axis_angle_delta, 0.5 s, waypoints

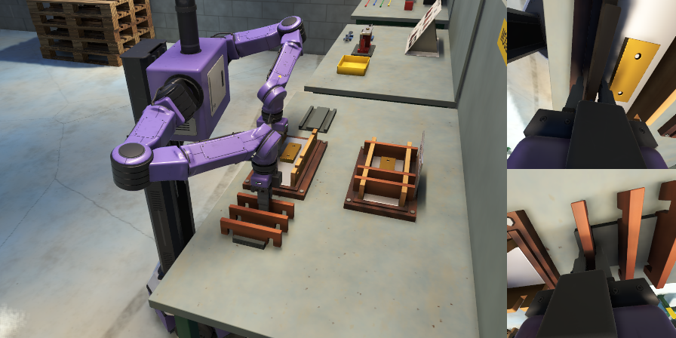R 341 -337 35, 0 0 -100, -17 -99 0, 18. L 323 -58 49, 0 0 -100, 98 -17 0, 30. Base. Camera 498 -1256 765, -17 82 -55, 98 18 -3

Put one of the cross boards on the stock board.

right position: 1.6 5.6 7.4; rotation: -0.89 0.32 -0.33 0.3; gripper: 0.0
left position: 2.5 6.1 7.7; rotation: -0.09 0.75 0.65 0.1
base: 0.0 0.0 0.0
